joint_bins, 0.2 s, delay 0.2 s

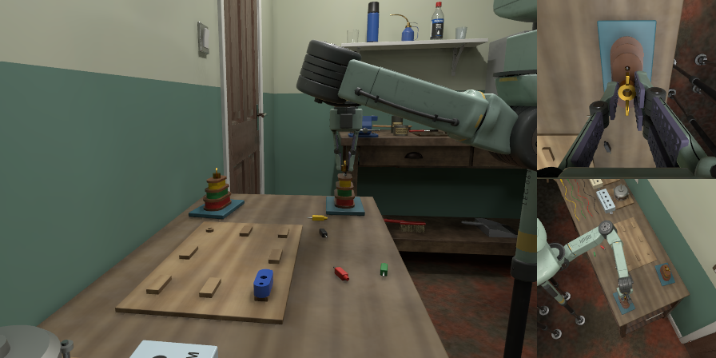R joints 3 107 81 108 71 92 -13, 458 -395 927, 0 0 -100, -98 18 0, 18. Torso joints 615. Base. Camera 685 650 1098, -2 -98 -20, -100 2 -1

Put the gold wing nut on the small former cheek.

128 128 129 128 129 128 128 20 128 128 128 128
